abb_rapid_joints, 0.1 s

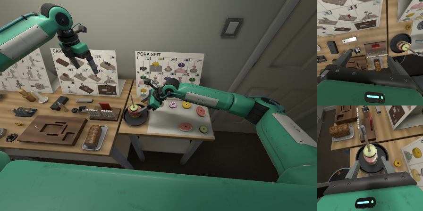R joints 66 21 -82 101 -100 49 -17, 521 129 111, 0 71 -71, 100 1 0, 66. L joints 91 60 -77 94 91 -104 15, 600 403 283, 0 0 -100, -33 -94 0, 110. Torso joints 698. Base. Head 5 52. Camera 131 8 622, 62 5 -79, 8 -100 0
T_ROB_R: MoveAbsJ [66.3,21.3,-82.0,100.8,-100.0,49.4,-17.3], vmax, fine, tool0;
T_ROB_R: g_MoveTo 65.9;
T_ROB_L: MoveAbsJ [90.9,60.0,-77.1,93.9,91.4,-103.6,14.8], vmax, fine, tool0;
T_ROB_L: g_MoveTo 110.0;
Set_torso [698.3];
Set_base [0.0,0.0,0.0];
Set_head [4.5,51.6];

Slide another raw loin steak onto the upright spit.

T_ROB_R: MoveAbsJ [65.5,26.9,-81.1,104.7,-96.9,50.0,-21.6], vmax, fine, tool0;
Set_base [0.0,-0.1,0.0];
